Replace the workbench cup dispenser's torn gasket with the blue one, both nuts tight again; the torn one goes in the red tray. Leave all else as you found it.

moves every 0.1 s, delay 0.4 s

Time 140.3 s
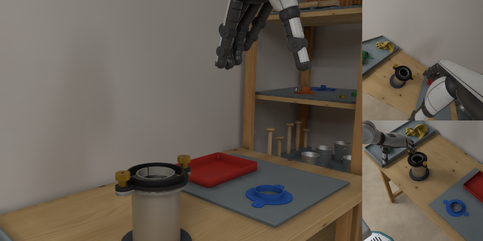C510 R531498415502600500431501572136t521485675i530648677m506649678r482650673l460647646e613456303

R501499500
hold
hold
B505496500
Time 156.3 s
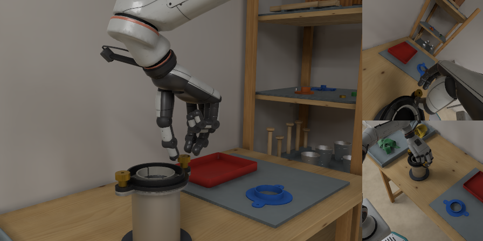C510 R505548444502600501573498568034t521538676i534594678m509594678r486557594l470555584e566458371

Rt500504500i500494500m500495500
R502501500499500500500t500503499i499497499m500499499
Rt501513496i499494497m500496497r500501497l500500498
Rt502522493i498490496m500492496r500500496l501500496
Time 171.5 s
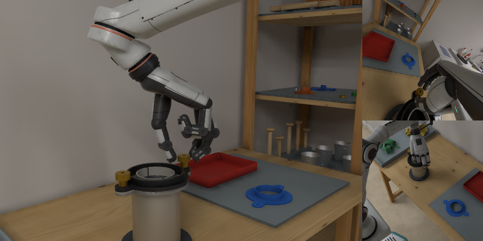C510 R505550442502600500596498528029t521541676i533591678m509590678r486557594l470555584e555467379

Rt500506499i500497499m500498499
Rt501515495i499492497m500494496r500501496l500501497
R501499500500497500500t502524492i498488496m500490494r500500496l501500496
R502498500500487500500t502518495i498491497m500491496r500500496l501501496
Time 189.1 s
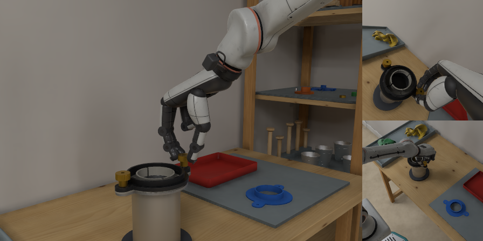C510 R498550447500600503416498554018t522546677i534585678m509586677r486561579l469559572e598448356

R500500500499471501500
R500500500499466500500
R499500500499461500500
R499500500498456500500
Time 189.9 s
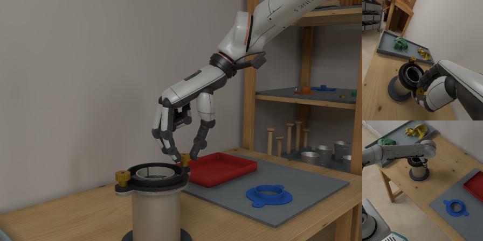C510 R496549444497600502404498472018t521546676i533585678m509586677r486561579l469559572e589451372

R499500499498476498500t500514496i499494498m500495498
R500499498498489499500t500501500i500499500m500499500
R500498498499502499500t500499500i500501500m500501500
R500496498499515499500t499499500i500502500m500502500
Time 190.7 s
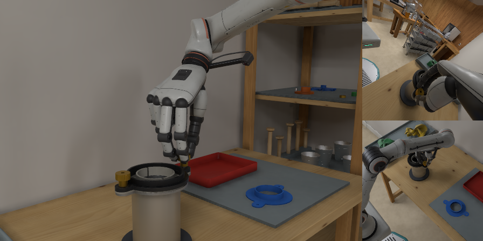C510 R496549441498600498451497413022t522543677i534586678m509586678r486561579l469559572e573464394

R502498499502546502500t500498500r500498506l500499506
R502498499502540501500r500495506l500499503
R502498498502536501500r500497506l501498504
R502498499502532501500r500498505l502498504
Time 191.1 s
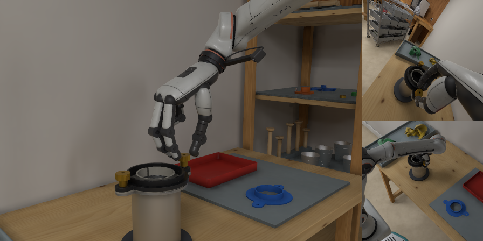C510 R495548444499600499410499457031t521540676i534591678m509592678r486561581l469558573e582456382

R501499498502528501500l501499505
R501499499502524500500r500500503
R501499499502522500500
R501498499502520500500r500501502
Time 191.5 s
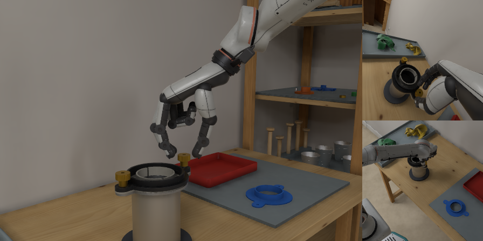C510 R497548446498600500401498514034t521539676i534594678m509594678r486557589l469555581e592450366

R501499499501518500500
R500499500501518500500
R500500500501518499500
R500499499501518499500
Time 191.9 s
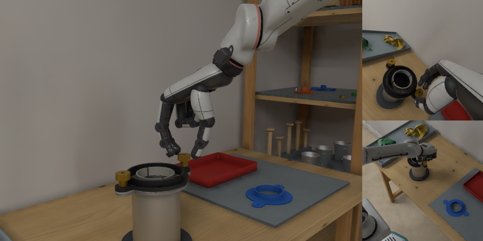C510 R498548447498600501412498548034t521539676i534594678m509594678r486557593l470555584e597449358

R500498500501518499500
R500498500501519499500
R500499500501522499500
R501499500501525500500
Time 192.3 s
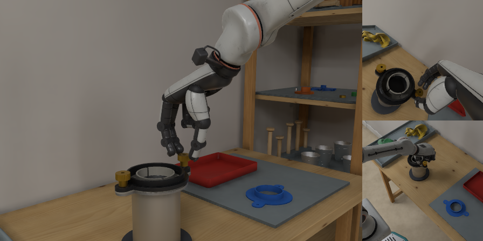C510 R499548448499600502429498570034t521539676i534594678m509594678r486557594l470555584e599448355

R501499501501530499500
R501499501501538499500
R500499500501543499500
R499499500501546499500
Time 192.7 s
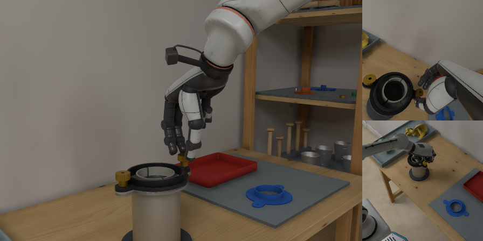C510 R501548448500600502454498589034t521539676i534594678m509594678r486557594l470555584e598448355

R499500500500546498500
R500503500499548498500
R500505501499550498500
R500505501499550498500
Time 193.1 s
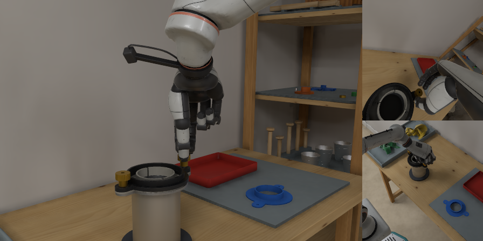C510 R503547447500600502510498600034t521539676i534594678m509594678r486557594l470555584e589450359

R501506501499551499500t500501500i500498500m500498500
R501505500499542499500t500504500i500495500m500495500
R501503500499531499500
R502501500499517499500t500504500i500495500m500495500
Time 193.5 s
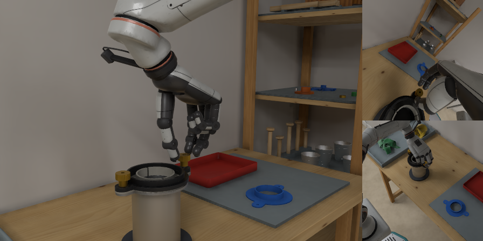C510 R505548444502600501573498568034t521539676i534594678m509594678r486557594l470555584e569457369

R502501501t500503500i500495500m500495500
R502501501499501500500t500503500i500495500m500495500
Rt500499500i500498500m500500501
Rt501507498i499497498m500497498r500500499l500501499
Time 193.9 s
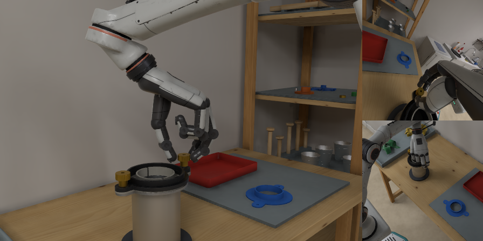C510 R504550441503600500598497519026t521542676i534589678m509589678r486557594l470555584e554468380

Rt502517495i498493497m499493496r500500496l501501497
R501499499501499500500t502524492i498489496m499489495l501501496
R501498499501491500500r500500496l501501496
R502498499500480500500r500500496l501501496
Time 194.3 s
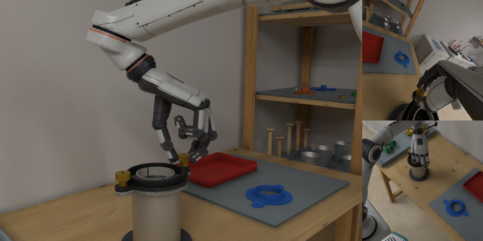C510 R505550441503600499599497516021t521543676i534585678m509586678r486557594l470555584e553469382

R502498500500466500500t502521494r500500496l501501497
R502497500500455501500r500501496l500501497
R502497500500451501500t502522493r499501496l500500497
R502498500501451501500i498490497m500491496r499501496l500501497
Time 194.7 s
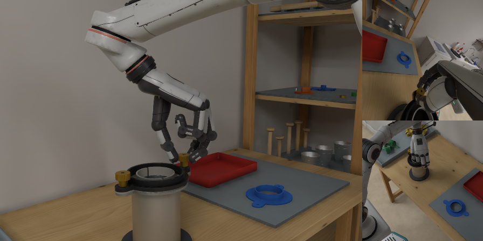C510 R505550442503600499597497525017t522546675i534585677m508585677r486557589l470557580e553468381

R502498500501452501500
R502498500501452501500t501521493m500492497r500501497l500501498
R502498500501454501500
R503498500501454501500i498489497r500502498l499501498
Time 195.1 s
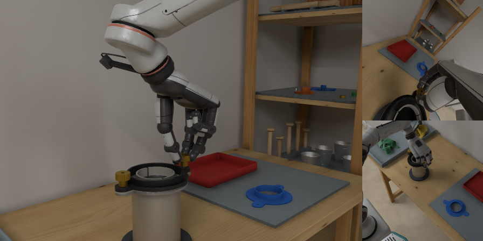C510 R504550445503600500561498579012t522548675i533582677m508582676r486558583l470557575e566458370

R503498500501458502500
R502499500500465502500
R501499501500472502500
R501499501500476502500
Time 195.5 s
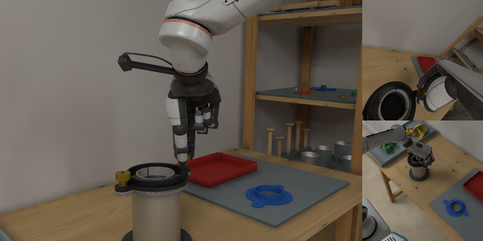C510 R502550447503600502494498600015t522548676i534584678m508583677r486559580l470559573e586450361

R502499501500479501500
R502499501500481501500
R501499501500483501500
R501499501500484501500
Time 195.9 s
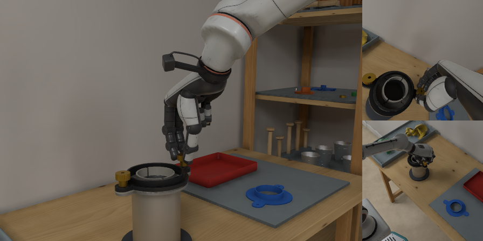C510 R500550448501600502447498585017t522547676i534585678m508585678r486560579l468560572e597449356

R501499501500484501500
R501499500499484501500t500522493i497487495m500489495r500501500l501500500
R501499500499483501500
R501500500499482501500
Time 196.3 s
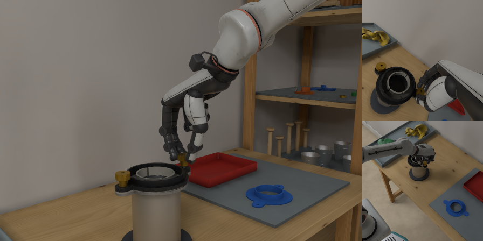C510 R499550448500600503425498566017t522547676i534585678m508585678r486560579l468560572e598448356

R501499500499480501500
R501499500499477501500
R500499501499474501500
R500499501499470501500
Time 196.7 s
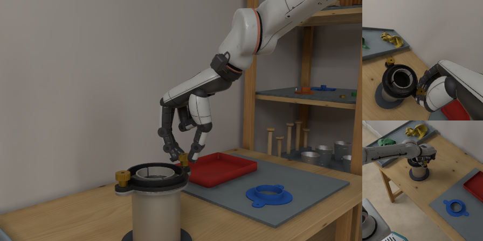C510 R498550447499600503411498545017t521546676i534584678m508585678r486561579l469560572e597449357

R500499500499466500500
R500499500499460500500
R500499500498456500500
R500500501498452500500
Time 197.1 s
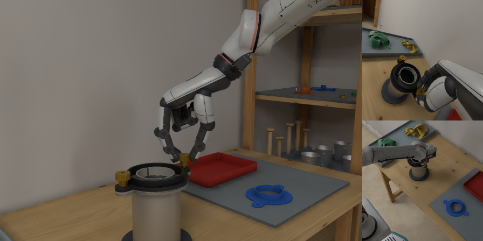C510 R496550446498600503401498511017t520546676i534584678m508584678r486561579l469560572e594449363

R500500501498456499500
R500500500498466499500
R500498500498477499500
R500495500498489499500
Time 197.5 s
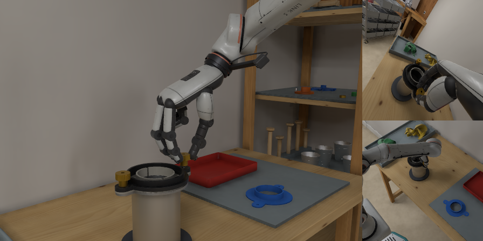C510 R496550443497600502413498451017t520546676i534584678m508584678r486561579l469560572e585454378

R500492499
R500490499499500499500
R500491499
R501495499t503524492i498489496
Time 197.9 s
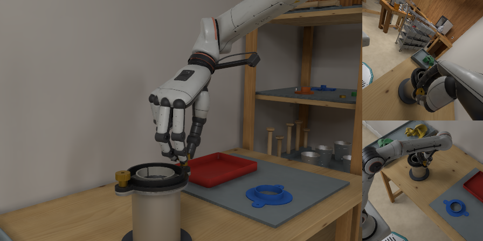C510 R496549441496600500443498418017t521546676i534584678m508584678r486561580l469560572e576462391

R501498499
hold
hold
R512495500500501500500
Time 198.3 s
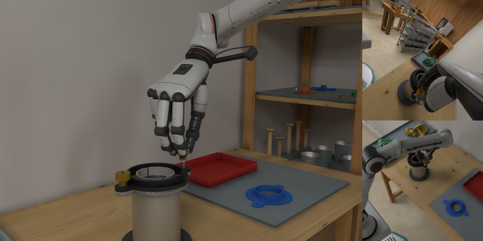C510 R496546441497600499444498417017t520546676i534584678m508585678r486561580l469560572e575462391

R524492501500503500500
R539494504500505500500
R547500505500506500500
R552508506499508500500
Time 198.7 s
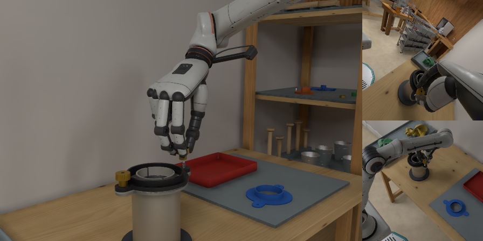C510 R496546441497600499443497418017t521546676i534584678m508585678r486561580l469560572e575462392

R549516505499508499500
R543528504500509499500
R535537502500509499500
R526546501500509499500
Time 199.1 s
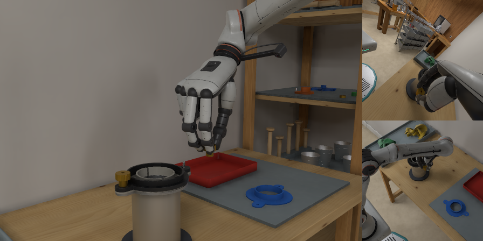C510 R513545443496600499437497422017t521546676i534584678m508585678r486561580l469560572e583458387

R516549500500508499500
R508551498501507499500
R502549497501507499500
R499541497501506500500
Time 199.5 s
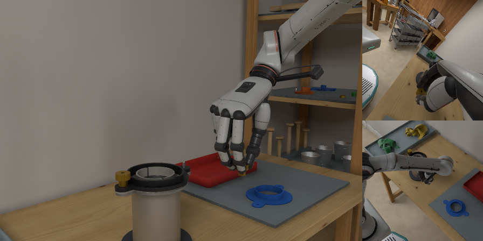C510 R529559445496600499427496432017t521546676i534584678m508585678r486561580l469560572e590455384

R498533498501504500500
R497523498501502500500
R497516499502502501500t502518494i498491497m500491496
R499507499t501506499i499497499m500497499
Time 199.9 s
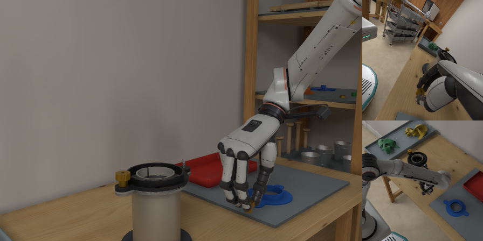C510 R532580445498600498420497441017t521546676i534584678m508585678r486561580l469560572e590458390

Rt500499500i500501500m500501500
R500499499t500499500i500501500
R500500499500500500500t500499500i500502500m500502500
Rt500498500i500502500m500502500
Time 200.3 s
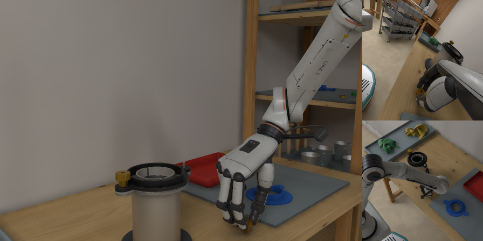C510 R531590445497600499417497444017t521546676i534584678m509585678r486561580l469560572e588460395

R500499500t500495500i500507500m500507500r500499502l500499502
Rt500491500i500510500m500510500r500500505
Rt500494500r500498505l501497507
Rt501498500m500503500r500497509l501498504
R501498499i499501500l501498507
